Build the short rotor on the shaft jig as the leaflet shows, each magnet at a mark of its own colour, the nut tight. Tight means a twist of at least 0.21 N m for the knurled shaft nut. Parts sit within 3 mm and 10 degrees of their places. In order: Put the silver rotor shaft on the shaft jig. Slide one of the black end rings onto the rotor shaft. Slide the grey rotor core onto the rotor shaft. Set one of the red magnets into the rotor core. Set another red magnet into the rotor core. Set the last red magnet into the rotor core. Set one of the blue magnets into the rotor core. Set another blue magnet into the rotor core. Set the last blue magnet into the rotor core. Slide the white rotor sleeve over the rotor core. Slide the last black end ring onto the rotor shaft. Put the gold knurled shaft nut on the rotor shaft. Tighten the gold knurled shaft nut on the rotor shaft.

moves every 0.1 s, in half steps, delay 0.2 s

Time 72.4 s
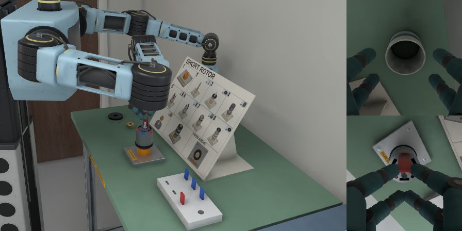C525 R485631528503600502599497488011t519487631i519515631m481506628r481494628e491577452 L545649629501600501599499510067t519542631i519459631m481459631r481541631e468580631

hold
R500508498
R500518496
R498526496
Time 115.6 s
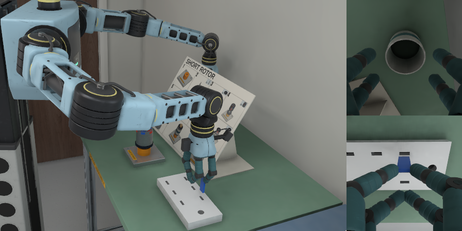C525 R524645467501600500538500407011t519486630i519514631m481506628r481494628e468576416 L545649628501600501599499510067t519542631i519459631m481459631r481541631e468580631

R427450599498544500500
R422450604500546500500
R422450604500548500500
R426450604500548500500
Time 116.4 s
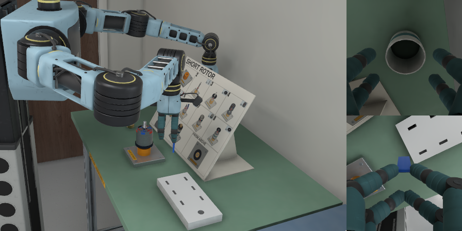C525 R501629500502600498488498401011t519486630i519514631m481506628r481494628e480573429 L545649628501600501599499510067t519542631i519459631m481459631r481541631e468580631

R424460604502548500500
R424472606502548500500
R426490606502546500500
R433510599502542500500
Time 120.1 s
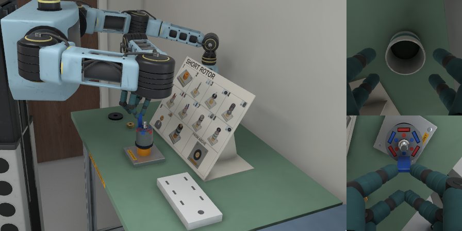C525 R477632535502600498439500420011t519486630i519514631m481506628r481494628e493574460 L545649629501600501599499510067t519542631i519459631m481459631r481541631e468580631

R498528496
R498526496t500509497i500486494m500493497r500507497
Rt500503499i500495498m500498499r500503499
Rt500499500i500501500m500501500r500499500
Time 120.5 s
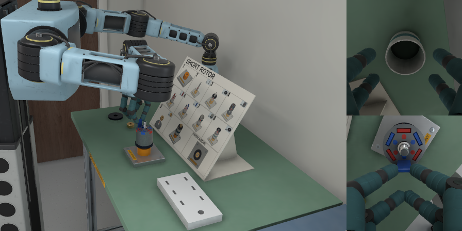C525 R477637534502600498439499420011t519486630i519514631m481506628r481494628e493577460 L545649629501600501599499510067t519542631i519459631m481459631r481541631e468580631

Rt500497500i500503500m500503500r500497500
Rt500495500i500505500m500505500r500495500
Rt500492500i500507500m500511501r500489501
Rt500495500i500505500m500511502r500488502
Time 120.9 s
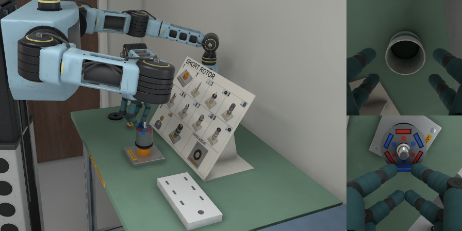C525 R477639534502600498439500420016t519484631i519516631m481508628r481492628e492577460 L545649629501600501599499510067t519542631i519459631m481459631r481541631e468580631

Rm500509502r500490502
Rm500506502r500494502
hold
Rr500498501
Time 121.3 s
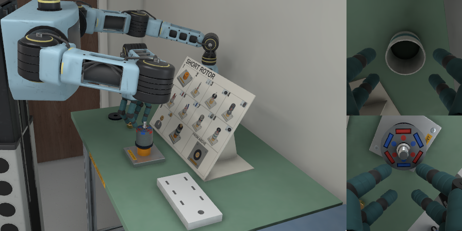C525 R477639534502600498439500420027t519478631i519522631m481519630r481481630e492577460 L545649629501600501599499510067t519542631i519459631m481459631r481541631e468580631

hold
Rm500501500
hold
R498496498
R502476498 L500510498
R507454495 L500522500
R530444484 L500532500
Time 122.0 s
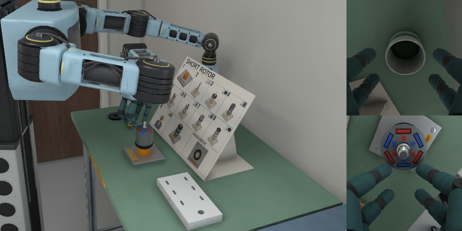C525 R477638534502600498439500420028t519478631i519522631m481522631r481479631e493577460 L545649629501600501599499510067t519542631i519459631m481459631r481541631e468580631

R557446471 L498534500
R580462460 L498534496
R591476455500500502500 L498528496t500494500i500507500m500506500r500494500
R595488454 L496516498t500488500i500513500m500512500r500488500
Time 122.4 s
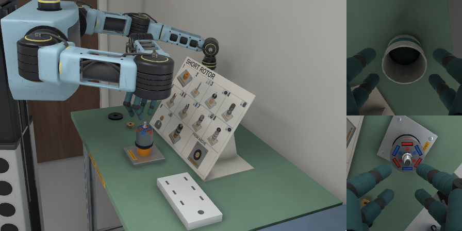C525 R486629531502600498439500420028t519478631i519522631m481522631r481479631e492572455 L546656629500600501599499510067t519542631i519459631m481459631r481541631e469583628

R597492456 Lt500488500m500512500r500488500
R597492456 L496500498t500488500i500512500m500512500r500488500
R597490454502500500500 Lt500499500i500502500m500502500r500498500
R597490452 Lt500497499i500506499m500506499r500494499
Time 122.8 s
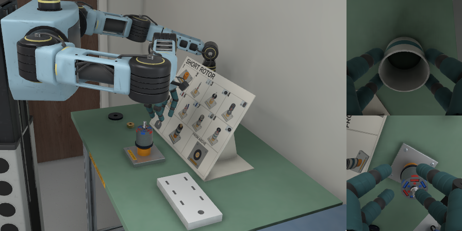C525 R503627523501600498440499420028t519478631i519522631m481522631r481479631e490571448 L546658629501600501599499510045t519530631i519469631m481469631r481532631e469584628

R593492453 L498498498t500494498i500512497m500512497r500489497
R580494460 L498494498t500492498i500513497m500513497r500487497
R559496471 L498486498
R532496482 L498474500
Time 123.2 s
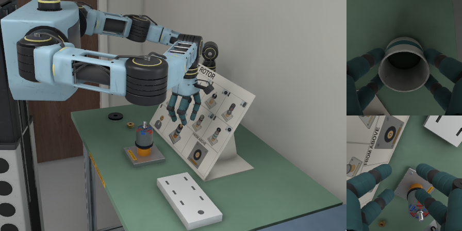C525 R519625516500600499440499420028t519478631i519522631m481522631r481479631e489571445 L546658629501600501599499510044t519530631i519470631m481470631r481531631e469584628

L496464500
R502498496 L496462498t500494499
L496466498
L498478498
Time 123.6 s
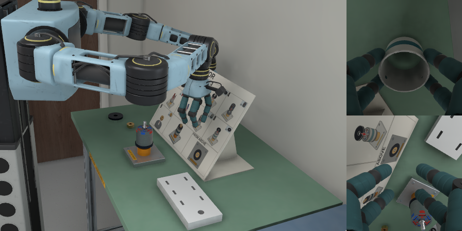C525 R524625514500600499440499420028t519478631i519522631m481522631r481479631e489571445 L546653629501600501599499510044t519530631i519470631m481470631r481531631e468582630

L498488498
hold
hold
hold
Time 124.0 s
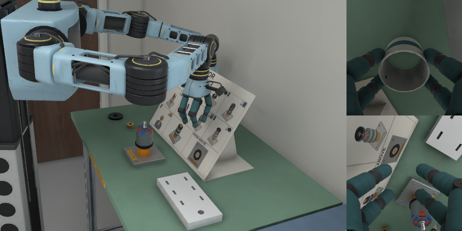C525 R524625514501600499440500420028t519478631i519522631m481522631r481479631e489571445 L546650629501600501599499510044t519530631i519470631m481470631r481531631e468581630

hold
L476494499502500500500
L450488500
L415482500504500502500
L389476499504500502500
L371474499506500501500
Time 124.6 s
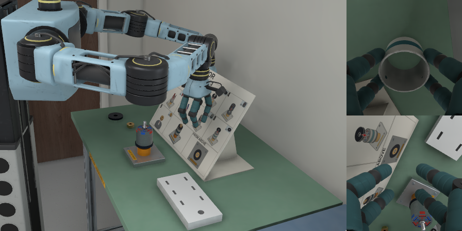C525 R524625513501600499440500420028t519478631i519522631m481522631r481479631e489571445 L541649629501600503599499510044t519530631i519470631m481470631r481531631e462579637

L365472498504500503500
L363472498504500503500
L363472498504500503500
L363472496504500503500
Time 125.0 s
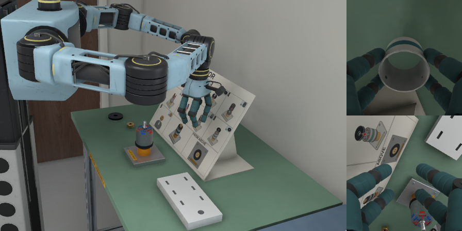C525 R524625514501600499440500420028t519478631i519522631m481522631r481479631e489571445 L520645629501600506599498510044t519530631i519470631m481470631r481531631e443576650

L366472488505500505500
L379472464505500505500
L398470436
L434470403502500504500
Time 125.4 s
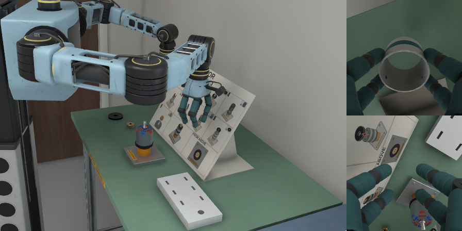C525 R524625514501600499440500420028t519478631i519522631m481522631r481479631e489571445 L497640628501600510599498510044t519530631i519470631m481470631r481531631e424572655

L466472381
L488474368e587510485
L496474368e604506475
L498474369
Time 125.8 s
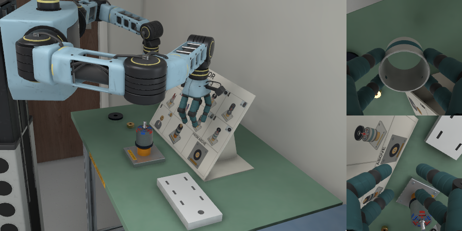C525 R524625514501600499440500420028t519478631i519522631m481522631r481479631e489571445 L486635612500599512599499510044t519530631i519470631m481470631r481531631e428573654

L497474371
L498474369
L500474367
L502476363e620498413
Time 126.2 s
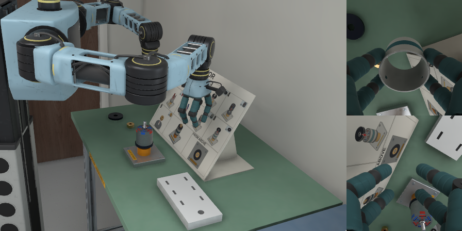C525 R524625514501600499440499420028t519478631i519522631m481522631r481479631e489571445 L486631590499599512599500510044t519530631i519470631m481470631r481531631e448574648

L503474361e615498400
L501472359e605496389
L501472359e593492384
L501474361e580492376
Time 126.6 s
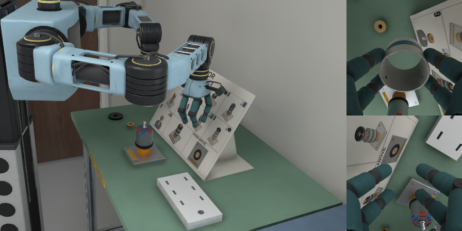C525 R524625513501600499440500420028t519478631i519522631m481522631r481479631e489571445 L487627567499599512599500510044t519530631i519470631m481470631r481531631e468574631

L502478363
L500484365
L497496373
L495520406
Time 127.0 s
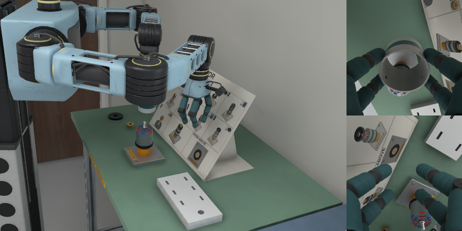C525 R524625513501600499440500420028t519478631i519522631m481522631r481479631e489571445 L488623543499599513599500510043t519530631i519470631m481470631r481531631e481572610

L495540442
L495544476
L497534494
L496518500
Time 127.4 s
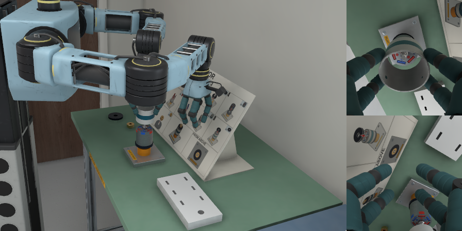C525 R524625513501600499440500420028t519478631i519522631m481522631r481479631e489571445 L487626527499599513599500510043t519530631i519470631m481470631r481531631e484574597

hold
hold
L498500500
hold
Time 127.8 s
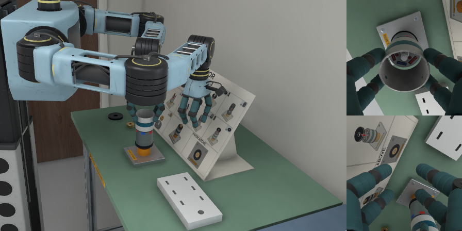C525 R524625513501600499440500420028t519478631i519522631m481522631r481479631e489571445 L487630527499599512599500510043t519530631i519470631m481470631r481531631e484576597

hold
hold
hold
L498500502
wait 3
L498502500
L496506500
L496508500
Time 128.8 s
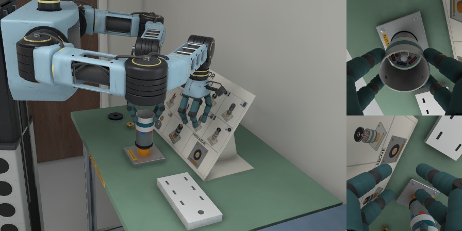C525 R524625513501600499440500420028t519478631i519522631m481522631r481479631e489571445 L487630527499599511599500510043t519530631i519470631m481470631r481531631e483576598

L496508502
L498504504
L499502506
L497502508496500498500
